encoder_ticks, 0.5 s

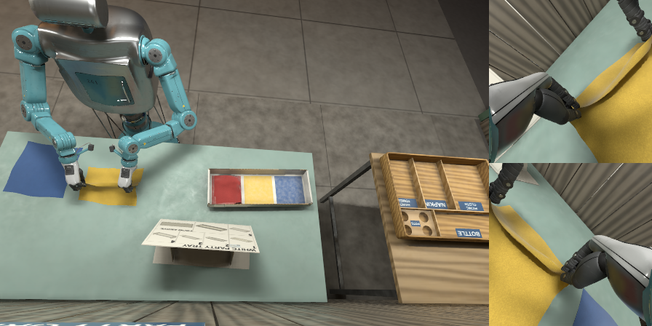R joints 36 16 -46 102 6 -80 42, 523 -80 861, 7 0 -100, 99 10 7, 0, tips 15 35 124, 22 48 125, 4 48 125. L joints 37 25 -46 105 12 -77 44, 522 120 862, 6 -1 -100, -99 10 -6, 0, tips 15 -34 125, 22 -49 125, 5 -48 126. Torso joints 325. Base. Camera 936 499 2076, -42 11 -90, -1 99 13
2461,2235,1526,3205,2114,1143,2531,0,15,35,124,22,48,125,4,48,125,2470,2327,1520,3239,2183,1171,2548,0,15,-34,125,22,-49,125,5,-48,126,325,0,0,2048

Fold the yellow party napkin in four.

2464,2234,1528,3212,2117,1133,2530,0,16,44,122,20,43,123,4,46,124,2474,2327,1523,3245,2186,1164,2546,0,16,-45,122,21,-43,123,4,-45,124,325,0,0,2048
